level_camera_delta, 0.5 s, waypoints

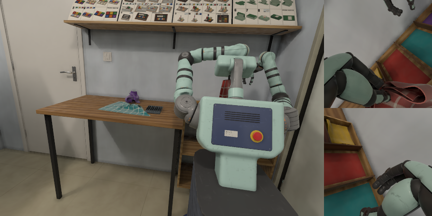R 633 101 1173, 0 100 1, -37 -1 93, 34, tips 13 16 105, 17 63 105, 4 63 105. L 443 78 1012, 2 99 11, -15 12 -98, 0, tips 11 -30 106, 16 -42 105, 2 -42 106. Base. Camera 1158, 2 27 96, 100 -6 0

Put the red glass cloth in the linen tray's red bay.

R501505507499500500499t500500500i500500500m500501501 L501503507499500500499t504478492i501514494m502508496 B598497496
